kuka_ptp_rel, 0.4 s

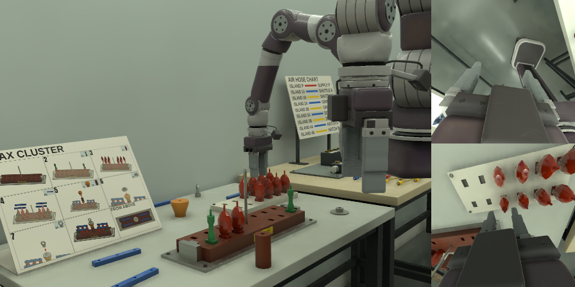R joints 44 32 33 94 1 22 -4, 329 -445 938, 0 1 -100, -66 -75 -1, 37. L joints 51 0 24 120 1 36 -52, 240 408 1093, 1 -1 -100, 0 -100 1, 94. Torso joints 805. Base. Camera 425 1041 1222, 3 -99 -12, -100 -3 -3

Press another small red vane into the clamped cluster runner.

R: PTP_REL {A1 0.53, A2 9.63, A3 -0.87, A4 -3.28, A5 0.23, A6 -5.47, A7 -0.76}
L: PTP_REL {A1 0.00, A2 -0.20, A3 1.06, A4 -0.44, A5 0.01, A6 -0.42, A7 -0.01}
SET_torso({t1 2.9})
